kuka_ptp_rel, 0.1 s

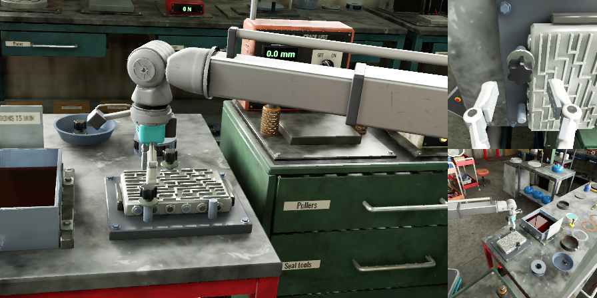R joints 72 204 200 0 -90 150, 317 -844 97, 0 -1 -100, -67 -74 0, 47. Torso joints 692. Camera 1067 -254 549, -79 -47 -39, -53 84 8

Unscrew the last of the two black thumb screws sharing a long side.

; hold
